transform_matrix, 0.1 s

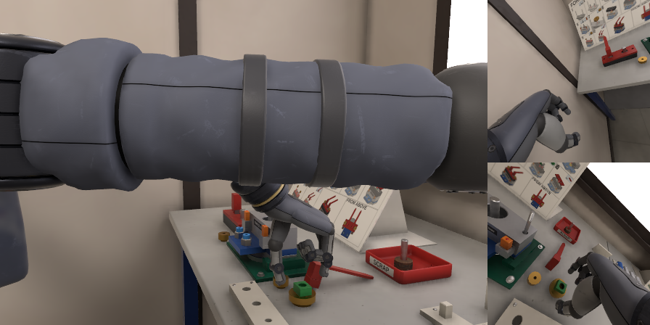R 457 -253 50, 3 -2 -100, 81 -58 3, 37, tips 15 11 124, 15 83 125, 6 43 74, -10 40 66, -21 40 59. L 509 341 173, 0 0 -100, -100 9 0, 24, tips 15 -20 124, 15 -74 126, 6 -43 74, -10 -40 66, -22 -39 59. Base. Camera -73 -542 308, 79 60 -15, 60 -80 0
right matrix: 0.579 0.815 0.027 0.457 0.815 -0.579 -0.018 -0.253 0.001 0.032 -0.999 0.050; gripper: 0.037; thumb: 0.015 0.011 0.124; index: 0.015 0.083 0.125; middle: 0.006 0.043 0.074; ring: -0.010 0.040 0.066; little: -0.021 0.040 0.059
left matrix: -0.094 -0.996 0.005 0.509 -0.996 0.094 -0.002 0.341 0.001 -0.005 -1.000 0.173; gripper: 0.024; thumb: 0.015 -0.020 0.124; index: 0.015 -0.074 0.126; middle: 0.006 -0.043 0.074; ring: -0.010 -0.040 0.066; little: -0.022 -0.039 0.059
base: 0.000 0.000 0.000

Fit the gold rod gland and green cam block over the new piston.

right matrix: 0.579 0.815 0.028 0.457 0.815 -0.579 -0.018 -0.253 0.001 0.033 -0.999 0.049; gripper: 0.038; thumb: 0.015 0.010 0.124
left matrix: -0.094 -0.996 0.004 0.509 -0.996 0.094 -0.001 0.341 0.000 -0.004 -1.000 0.173; middle: 0.006 -0.043 0.075; ring: -0.010 -0.040 0.065; little: -0.021 -0.039 0.059
base: 0.000 0.000 0.001
